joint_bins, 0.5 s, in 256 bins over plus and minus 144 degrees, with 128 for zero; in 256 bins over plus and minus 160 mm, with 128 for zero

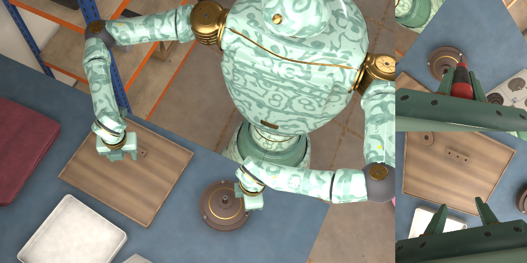R joints 78 69 -77 108 117 -107 45, 433 -369 189, 0 0 -100, -45 89 0, 58. L joints 106 16 -109 103 121 -86 48, 415 31 196, 0 0 -100, 88 48 0, 29. Torso joints 364. Base. Camera 855 114 1545, -39 -20 -90, -40 92 -4

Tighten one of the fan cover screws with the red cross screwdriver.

128 128 128 128 128 128 128 134 136 125 119 128 131 139 179 43 128 128 128 128
